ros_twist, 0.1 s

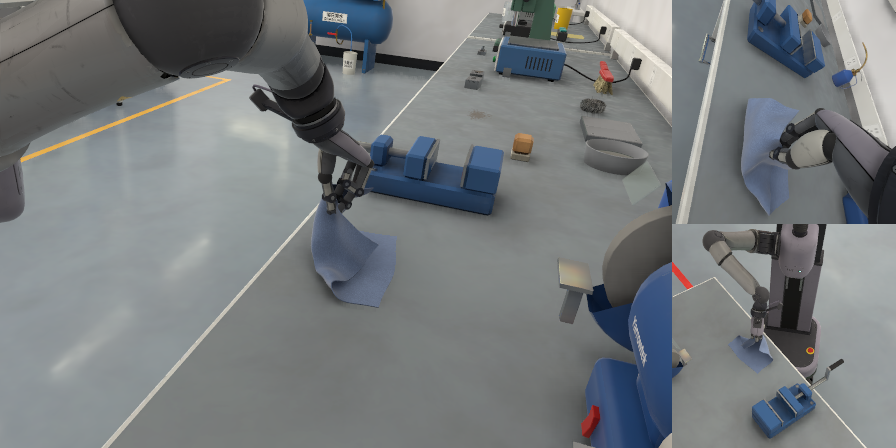R 494 -106 881, -11 -7 -99, 99 6 -12, 0, tips 11 33 105, 21 39 104, 7 41 106, -9 36 47. Camera 161 -702 1197, 44 78 -45, 89 -45 8

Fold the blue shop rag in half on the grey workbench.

twist: {linear: {x: -0.047, y: 0.041, z: -0.005}, angular: {x: 0.01, y: -0.36, z: -0.14}}
gripper: {position: 0.000}
thumb: {thumb_x: 0.000, thumb_y: 0.000, thumb_z: 0.000}
index: {index_x: 0.000, index_y: 0.000, index_z: 0.000}
middle: {middle_x: 0.000, middle_y: 0.000, middle_z: 0.000}
ring: {ring_x: 0.000, ring_y: 0.000, ring_z: 0.000}
